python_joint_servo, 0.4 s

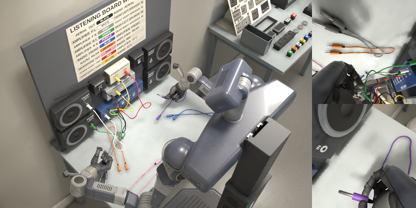R joints 57 26 -59 95 36 -83 94, 511 -187 93, 24 79 -56, 32 -61 -72, 1, tips 17 34 107, 19 56 108, 6 45 62, -10 42 56, -22 42 51. L joints 65 26 -33 73 84 -106 105, 467 270 163, 45 -86 25, 12 34 93, 12, tips 18 -28 106, 18 -67 108, 7 -44 74, -10 -40 66, -21 -39 59. Torso joints 570. Base. Camera -272 718 1571, 42 -45 -79, -71 -70 2
right.servo_j([0.993, 0.452, -1.028, 1.663, 0.624, -1.446, 1.643])
right.gripper.move(0.001)
right.move_thumb(0.017, 0.034, 0.107)
right.move_index(0.019, 0.056, 0.108)
right.move_middle(0.006, 0.045, 0.062)
right.move_ring(-0.010, 0.042, 0.056)
right.move_little(-0.022, 0.042, 0.051)
left.servo_j([1.129, 0.462, -0.580, 1.275, 1.462, -1.848, 1.836])
left.gripper.move(0.012)
left.move_thumb(0.018, -0.028, 0.106)
left.move_index(0.018, -0.067, 0.108)
left.move_middle(0.007, -0.044, 0.074)
left.move_ring(-0.010, -0.040, 0.066)
left.move_little(-0.021, -0.039, 0.059)
torso.move(0.570)
base.move(0.000, 0.000, 0.000)

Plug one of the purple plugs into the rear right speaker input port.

right.servo_j([0.934, 0.487, -0.960, 1.616, 0.659, -1.458, 1.926])
right.gripper.move(0.000)
right.move_thumb(0.020, 0.051, 0.097)
right.move_index(0.022, 0.038, 0.097)
right.move_ring(-0.010, 0.042, 0.057)
left.servo_j([1.129, 0.462, -0.580, 1.274, 1.461, -1.848, 1.835])
left.move_index(0.018, -0.067, 0.107)
